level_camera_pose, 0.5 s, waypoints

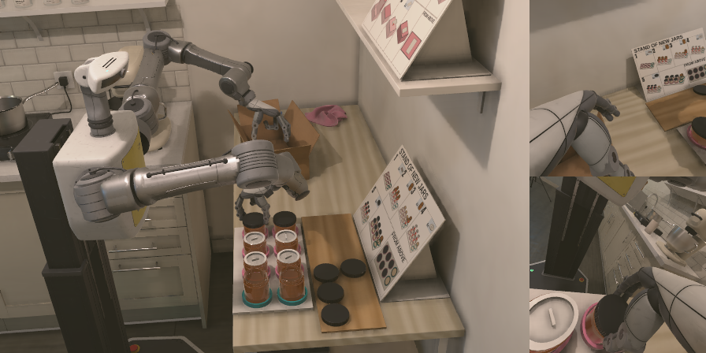R -90 1021 1495, 0 100 1, -86 0 51, 66, tips 12 10 134, 26 91 135, 7 92 135, -12 47 60. L -28 872 1752, 4 94 -34, -99 0 -12, 94, tips 10 4 134, 26 -106 136, 7 -106 135, -11 -43 71. Base. Camera 1101, -3 50 86, 100 5 0
R477755624500600501414500551066t500500500i500500500m500500500r500500500 L493718688504594466401500488094t500500500i500500500m500500500r500500500 B500500500

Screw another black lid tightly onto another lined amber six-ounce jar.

R477749624500600500408499540051t504539492i497480498m500480496r500499500
